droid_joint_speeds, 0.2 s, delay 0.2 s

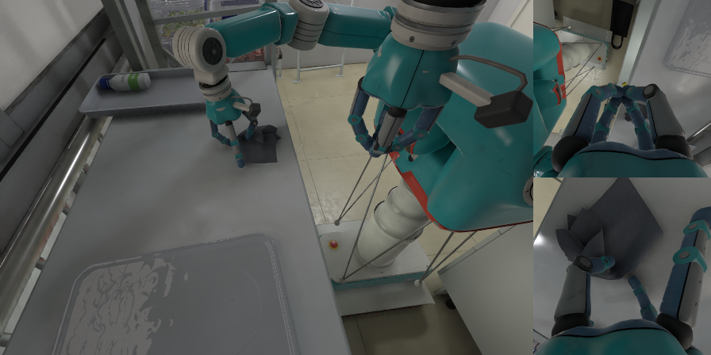R joints 108 19 -81 41 113 -104 44, 542 -47 937, -22 -1 -98, 98 3 -22, 31, tips 0 -22 123, 95 0 110, 0 22 123, -96 0 108. L joints 152 67 -110 105 -40 91 117, 361 196 1114, 0 0 -100, 50 87 0, 3, tips 0 9 121, 7 0 121, 0 -8 122, -6 0 121. Torso joints 312. Camera 523 410 1328, -6 -64 -77, -99 12 -2

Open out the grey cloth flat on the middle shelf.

[0.15, 0.20, 0.10, 0.25, 0.03, -0.10, 0.34, 0.75, 0.000, 0.000, 0.000, 0.000, 0.000, 0.000, 0.000, 0.000, 0.000, 0.000, 0.000, 0.000, 0.00, -0.02, 0.00, -0.01, 0.00, 0.00, 0.00, 0.94, 0.000, 0.000, 0.000, 0.000, 0.000, 0.000, 0.000, 0.000, 0.000, 0.000, 0.000, 0.000, 0.000]
